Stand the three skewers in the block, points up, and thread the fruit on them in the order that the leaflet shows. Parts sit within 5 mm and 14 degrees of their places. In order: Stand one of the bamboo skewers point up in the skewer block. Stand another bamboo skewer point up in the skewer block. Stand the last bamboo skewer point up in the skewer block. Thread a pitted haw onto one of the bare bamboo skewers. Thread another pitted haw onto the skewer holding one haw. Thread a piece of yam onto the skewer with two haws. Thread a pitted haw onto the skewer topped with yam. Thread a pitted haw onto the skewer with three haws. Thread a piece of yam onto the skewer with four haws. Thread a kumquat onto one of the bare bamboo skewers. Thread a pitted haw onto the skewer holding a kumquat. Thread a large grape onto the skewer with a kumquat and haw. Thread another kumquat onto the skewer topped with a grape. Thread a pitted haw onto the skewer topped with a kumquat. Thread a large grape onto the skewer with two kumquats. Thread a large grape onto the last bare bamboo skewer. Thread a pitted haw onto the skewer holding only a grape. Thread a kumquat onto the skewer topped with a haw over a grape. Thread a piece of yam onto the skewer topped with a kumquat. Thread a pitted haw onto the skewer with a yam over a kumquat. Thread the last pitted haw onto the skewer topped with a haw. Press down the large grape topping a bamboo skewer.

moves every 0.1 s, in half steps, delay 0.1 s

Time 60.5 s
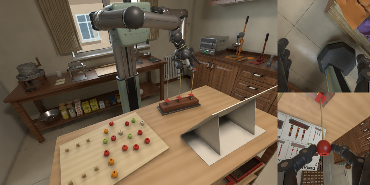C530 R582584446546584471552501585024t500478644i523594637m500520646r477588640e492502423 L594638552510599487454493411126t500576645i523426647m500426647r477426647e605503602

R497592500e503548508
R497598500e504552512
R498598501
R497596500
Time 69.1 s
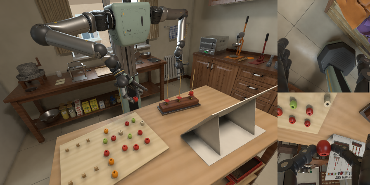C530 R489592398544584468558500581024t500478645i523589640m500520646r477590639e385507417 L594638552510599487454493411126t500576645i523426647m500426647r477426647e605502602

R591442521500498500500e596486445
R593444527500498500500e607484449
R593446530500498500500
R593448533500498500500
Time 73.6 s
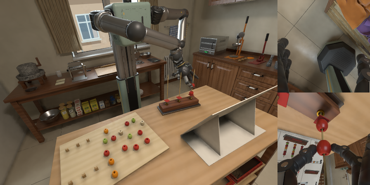C530 R582611446546584471553501585024t500478645i523589640m500520646r477590639e494517427 L595638552510599487454493411126t500576645i523426647m500426647r477426647e605502602

R496524501t500499500i500501500m500501500r500501500
R497510500r500499501
Rt500499500m500501500
Rt500499500m500501500
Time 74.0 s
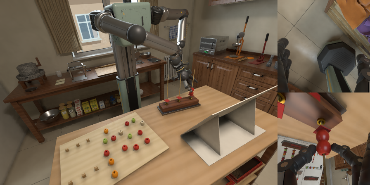C530 R582616446546584471553501585027t500477645i523589640m500522647r477590639e493519428 L594638552510599487454493411126t500576645i523426647m500426647r477426647e605502602

Rt500497500m500503500
Rt500492500i500504497m500507500r500504497
R496498501t500493500i500509494r500508494
R488496511t500495500i500510492r500510492
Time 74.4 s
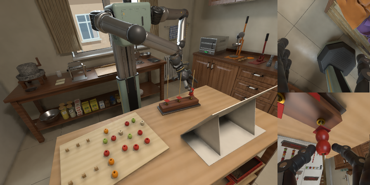C530 R582616446546584471553500585035t500473645i523591639m500526647r477591638e493519428 L595638552510599487454493411126t500576645i523426647m500426647r477426647e605502602

R478494524i500509493
R465496544i500506495r500506495
R450504556t500502500i500504497m500498500r500504496e500508503
R428512547t500503499i500501499m500495499r500502498
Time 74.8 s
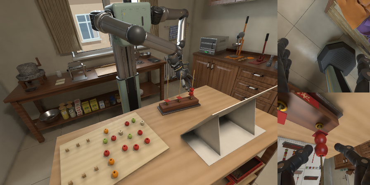C530 R577616453546584471553500585041t500469645i523602630m500529647r477601631e493520428 L595638552510599487454493411126t500576645i523426647m500426647r477426647e605502601

R409516526t500505499i500498502m500493498r500497502
R398516497t500501500i500501499m500499500r500502498
R393512475t500501500r500503498e441494452
R395510461r500506495e434484450
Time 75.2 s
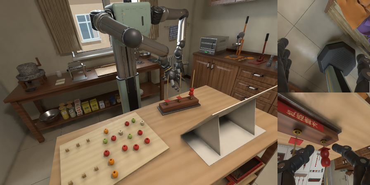C530 R557619456547584471553500585034t500472645i523601630m500524646r477597634e482521420 L594638552510599487454493411126t500576645i523426647m500426647r477426647e605502601

R399510456r500504496e427482450
R402510454i500502498e424476452
R402510447r500501499e405482454
R404510443e376498456
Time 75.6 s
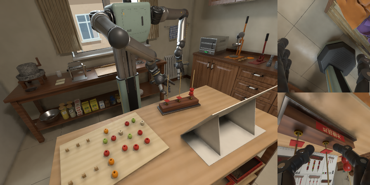C530 R533622445546584471553501585035t500472645i523601631m500526647r477602630e464517409 L595638552510599487454493411126t500576645i523426647m500426647r477426647e605502601

R406510439e355508464
R410508435e349510479
R411510432e344510493
R414510430e344512510
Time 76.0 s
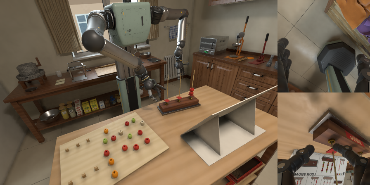C530 R514624430546584471553500585035t500472645i523601631m500526647r477603629e432519404 L594638552510599487454493411126t500576645i523426647m500426647r477426647e605502601

R414510427e350510524
R416510423e361508535
R419512423e385500537
R423512425
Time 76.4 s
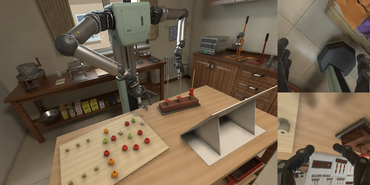C530 R496627414546584471553500585035t500472645i523601631m500526647r477603629e403520410 L594638552510599487454493411126t500576645i523426647m500426647r477426647e605502601

R436512433
R455510451
R474506472
R488502487
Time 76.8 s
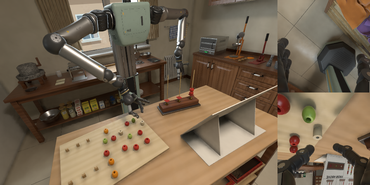C530 R486629403546584471553500585035t500472645i523601631m500526647r477602629e394517414 L594638552510599487454493411126t500576645i523426647m500426647r477426647e605502601

hold
hold
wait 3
R500500500
hold
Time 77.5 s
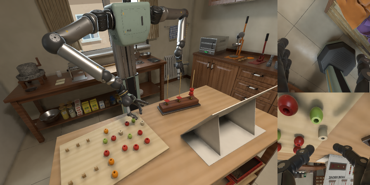C530 R486629402546584471553500585035t500472645i523601631m500526647r477603629e394517414 L594638552510599487454493411126t500576645i523426647m500426647r477426647e605502601

hold
hold
R508506497
R517516490
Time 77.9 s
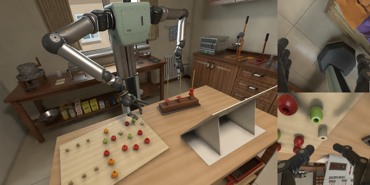C530 R487630401546584471553500585035t500472645i523601631m500526647r477603629e395518413 L594638552510599487454493411126t500576645i523426647m500426647r477426647e605502601

R520536487
R519554488t500501500i500502498m500498500
R511548494t500505500m500495500
R503534500t500508500e524516495
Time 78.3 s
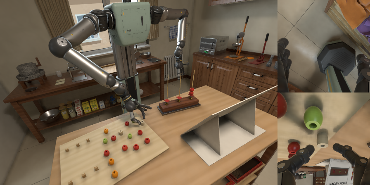C530 R491639399546584471553500585033t500473645i523600631m500524647r477602629e402524412 L595638552510599487454493411126t500576645i523426647m500426647r477426647e605502601

R498516501500500500500t500504500m500495500
Rt500504500m500495500
Rt500504500m500495500
hold
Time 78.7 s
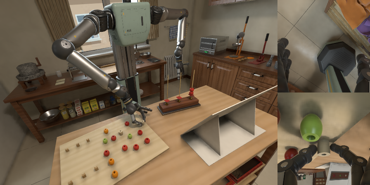C530 R491641399546584471553500585022t500479645i523600631m500519647r477603629e404525411 L594638552510599487454493411126t500576645i523426647m500426647r477426647e605502601

Rt500502499i500502498m500496498r500499501
Rt500503499i500499501m500493498r500495504
Ri500497503r500494505
R498496501t500505499i500496503m500493498r500494505
